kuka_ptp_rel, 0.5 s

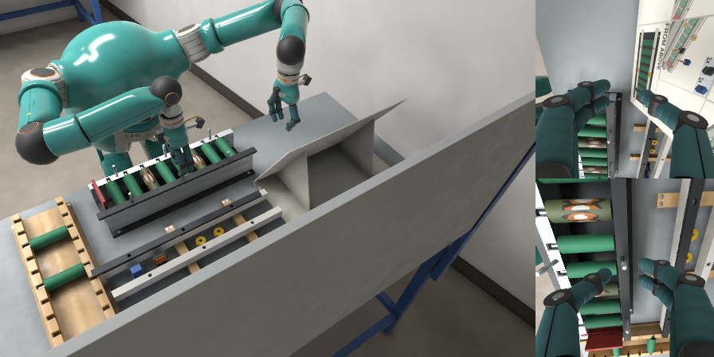R joints 124 45 -66 102 -78 99 -94, 452 -11 144, 7 0 -100, 100 0 7, 32, tips 0 -25 145, 12 24 147, -12 24 147. L joints 141 87 -97 100 -66 96 41, 486 307 184, -1 0 -100, 100 0 -1, 35, tips 0 27 145, 12 -26 147, -12 -26 147. Torso joints 387. Base. Camera 1207 -290 984, -52 40 -75, 56 82 5

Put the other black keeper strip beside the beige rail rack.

R: PTP_REL {A1 -4.46, A2 -0.45, A3 -2.22, A4 2.95, A5 -4.56, A6 -3.51, A7 1.30}
R: GRIP(29.4)
R: SET_thumb({thumb_x 0.0, thumb_y 2.0, thumb_z 0.0})
R: SET_index({index_x 0.0, index_y -2.5, index_z 0.0})
R: SET_middle({middle_x 0.0, middle_y -2.5, middle_z 0.0})
L: GRIP(35.2)
